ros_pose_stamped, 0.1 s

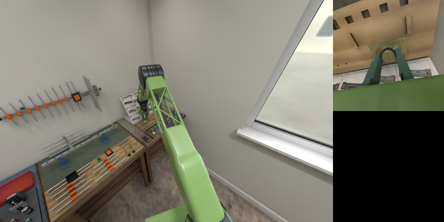R 979 126 18, 0 0 -100, -55 83 0, 34. Base. Camera 25 170 760, 79 -23 -56, -28 -96 0
pose: {position: {x: 0.9791, y: 0.1262, z: 0.0183}, orientation: {x: -0.287, y: 0.958, z: -0.002, w: 0.000}}
gripper: {position: 0.0337}
base: {forward: 0.0000, left: 0.0000, turn_left: 0.000}

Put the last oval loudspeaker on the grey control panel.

pose: {position: {x: 0.9791, y: 0.1262, z: 0.0213}, orientation: {x: -0.287, y: 0.958, z: -0.002, w: 0.000}}
gripper: {position: 0.0243}
